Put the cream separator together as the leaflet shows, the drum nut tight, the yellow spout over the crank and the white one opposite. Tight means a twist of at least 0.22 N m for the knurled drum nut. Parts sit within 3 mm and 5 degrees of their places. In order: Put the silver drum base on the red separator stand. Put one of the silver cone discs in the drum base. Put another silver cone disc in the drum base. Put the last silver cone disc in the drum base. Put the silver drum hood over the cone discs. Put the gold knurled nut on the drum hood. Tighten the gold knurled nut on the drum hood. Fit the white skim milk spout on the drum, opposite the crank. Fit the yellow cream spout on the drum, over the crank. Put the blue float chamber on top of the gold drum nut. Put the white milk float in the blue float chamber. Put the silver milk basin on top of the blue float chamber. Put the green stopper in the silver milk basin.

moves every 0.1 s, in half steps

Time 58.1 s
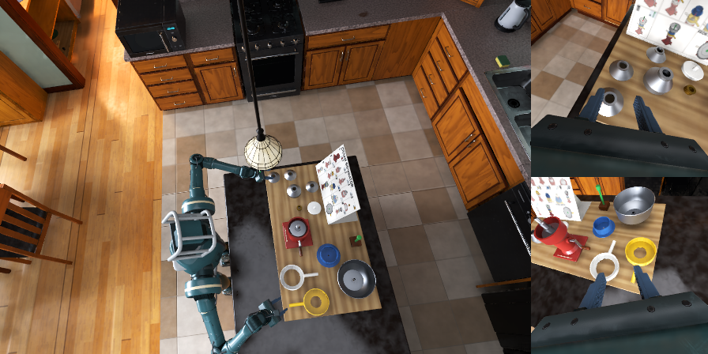C566 R494920260560570539555500416049e416933206 L478963461570567522530500405052e366918463

L486512527
L495504511
hold
hold
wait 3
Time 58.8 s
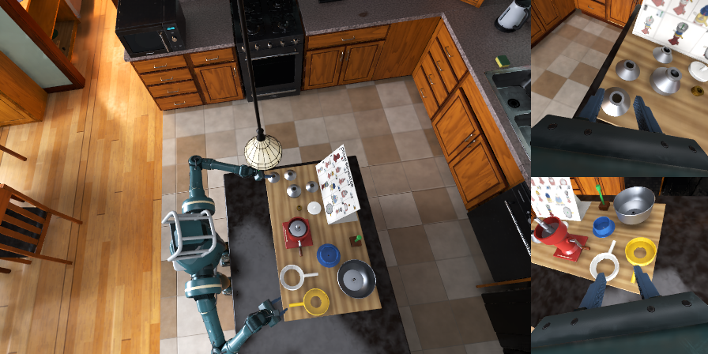C566 R494920260560570539555500416049e416933206 L477964463570567524531501405052e364921461

L513526499
L522552502
L525566507
L526566505498500499500
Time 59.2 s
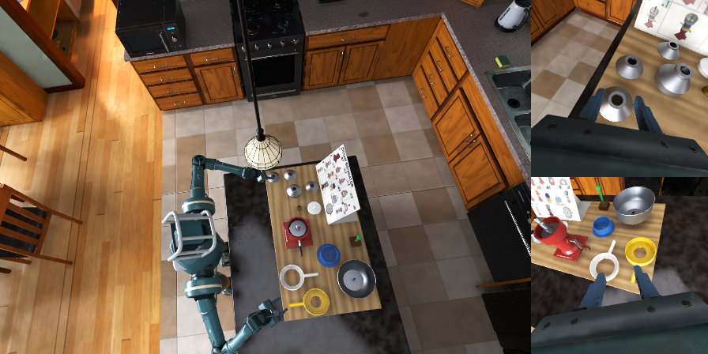C566 R494921260560570539555500416049e417933206 L481975464570568524531501405052e369922462

L520556501
L515540500
L508520502
hold
